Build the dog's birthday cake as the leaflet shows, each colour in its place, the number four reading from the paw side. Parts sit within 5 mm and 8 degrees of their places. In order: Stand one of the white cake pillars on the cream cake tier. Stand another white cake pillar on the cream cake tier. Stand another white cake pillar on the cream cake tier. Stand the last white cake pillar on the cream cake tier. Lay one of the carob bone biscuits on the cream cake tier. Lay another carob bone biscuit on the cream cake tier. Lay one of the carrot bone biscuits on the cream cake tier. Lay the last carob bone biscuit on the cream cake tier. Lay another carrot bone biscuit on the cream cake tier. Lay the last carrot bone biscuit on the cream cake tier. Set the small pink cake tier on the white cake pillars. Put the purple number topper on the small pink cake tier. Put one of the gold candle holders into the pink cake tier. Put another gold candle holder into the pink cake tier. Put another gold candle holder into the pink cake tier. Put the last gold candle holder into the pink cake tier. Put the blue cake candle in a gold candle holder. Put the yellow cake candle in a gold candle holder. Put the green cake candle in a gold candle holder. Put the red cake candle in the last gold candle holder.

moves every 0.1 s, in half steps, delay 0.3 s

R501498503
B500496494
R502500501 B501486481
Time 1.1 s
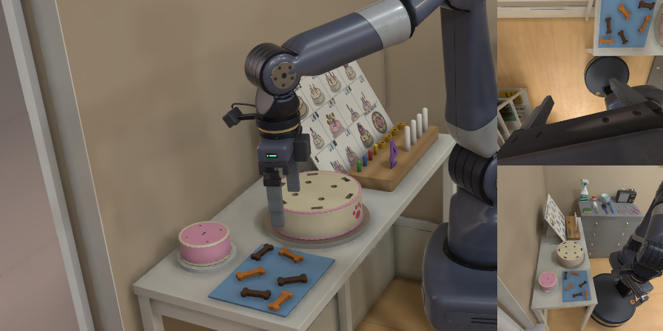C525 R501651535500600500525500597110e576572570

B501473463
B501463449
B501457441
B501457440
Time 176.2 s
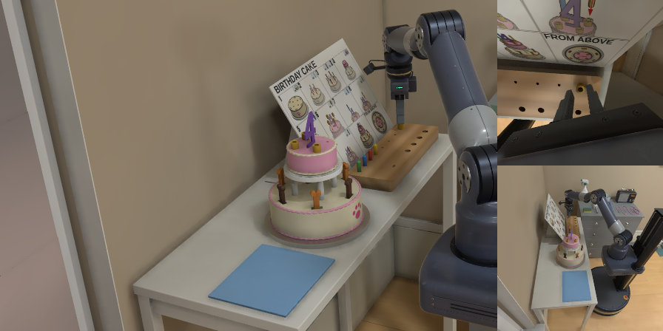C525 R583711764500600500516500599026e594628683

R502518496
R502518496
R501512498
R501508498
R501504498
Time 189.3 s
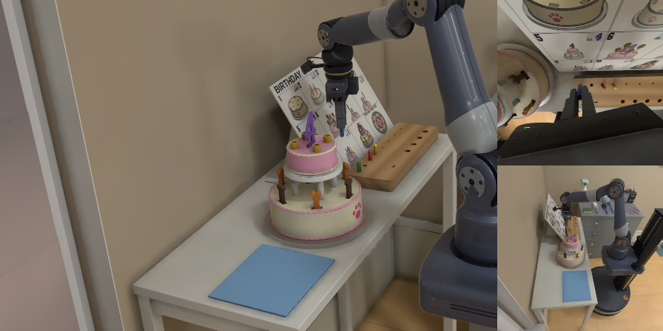C525 R538688706500600501525499597009e582597641

R436448427
R444452420499498502500
R452458413
R463464405
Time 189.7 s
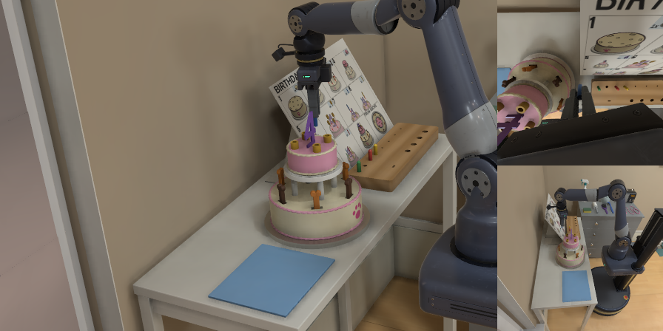C525 R522674695501600500525500597009e579597635

R474470401
R482476399
R490484405
R497496427498498499500
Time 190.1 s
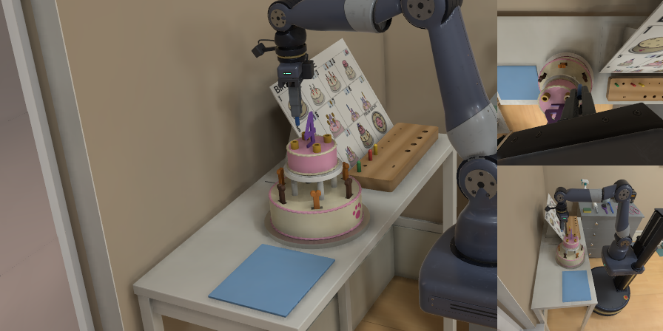C525 R511665676500600500524500597009e579594627

R503506454
R504512479
R501510494
R500508500
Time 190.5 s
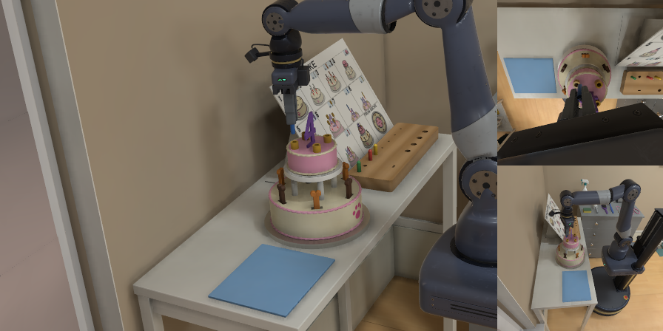C525 R508662656501600500523500597009e583592620

hold
hold
hold
hold
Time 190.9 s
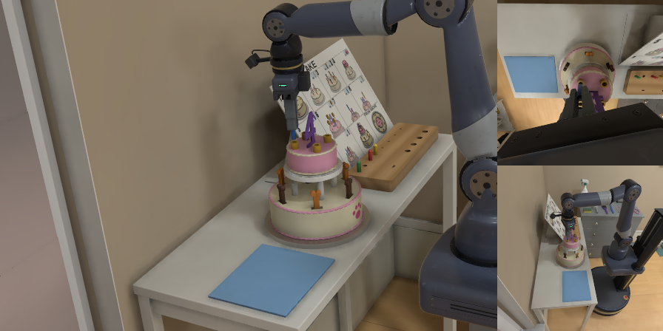C525 R508664653501600500523500597009e583592619

hold
R502498501
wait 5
R504504502502500501500
R504508502
R502508501
R502508501499500502500
R502510501
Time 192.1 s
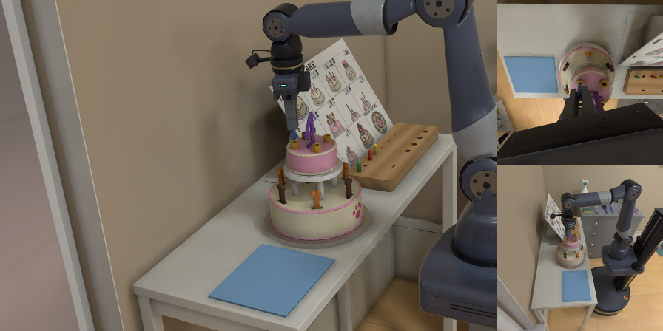C525 R508665654500600500523500597009e583592619

R502512501
R500512500
R500510500
hold
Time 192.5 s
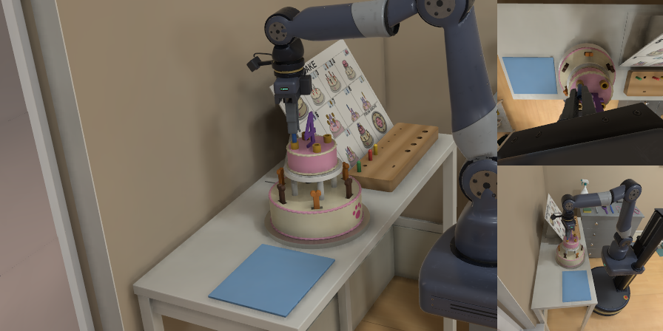C525 R508666654500600500523500597009e584592619

hold
R503500499500500500510
hold
R502500501
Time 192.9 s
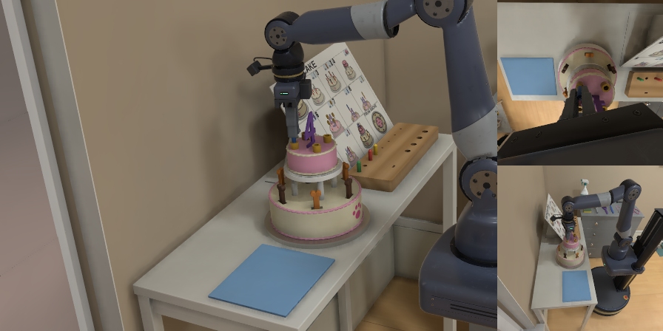C525 R508669654500600500523500597009e583592619

hold
hold
hold
R501476498
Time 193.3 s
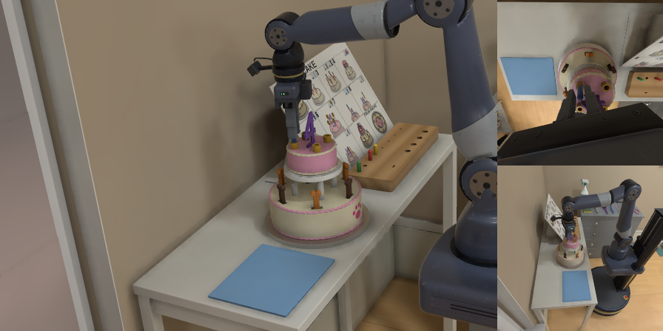C525 R508669654500600500523500597019e583592619

R502450501
R507434508
R517434520500500500503
R532448543
R550466566
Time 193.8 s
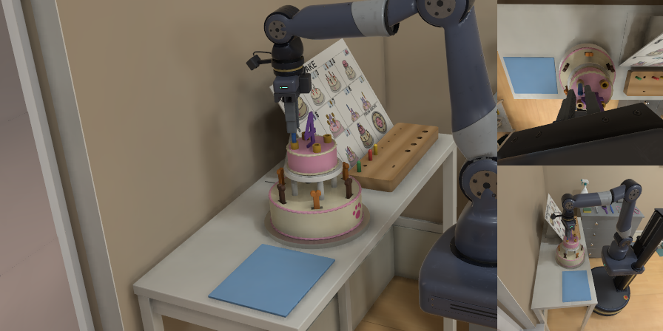C525 R508664654500600500523500597019e584592619

R560488580500502500500
R564504586
R563518588
R563528588
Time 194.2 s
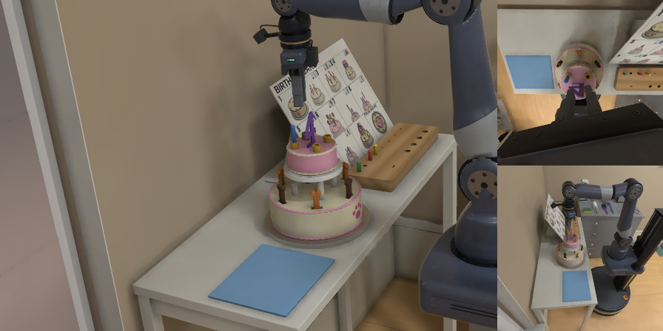C525 R514652662499600500523500597022e587591619

R563538583
R561544583
R559546579501502498500
R555552577
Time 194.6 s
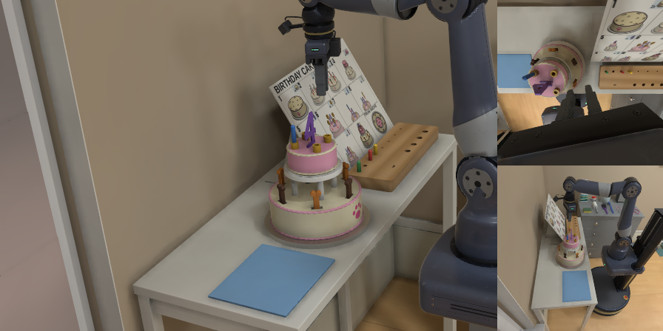C525 R528656681499600500524501597022e590591623

R553556576
R552560574
R552566569
R548572565
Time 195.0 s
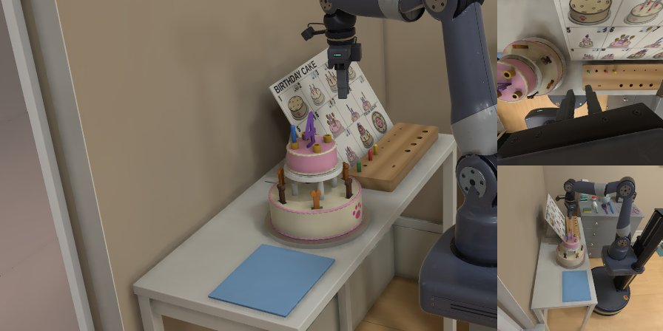C525 R541666698500600499525501597022e589593631

R544578558
R540584554
R530588542503502499500
R523588530
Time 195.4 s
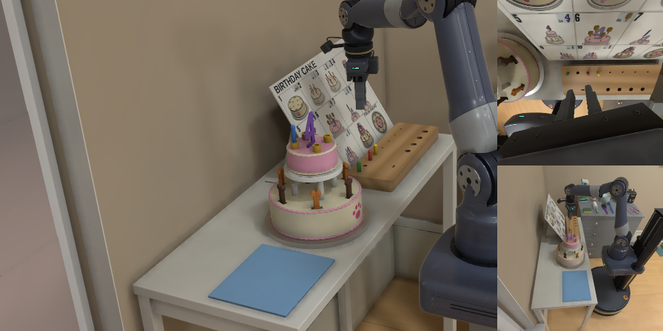C525 R552680714500600499525501597022e588596642

R514572516
R507552508500500500500
R504530502
R502516501
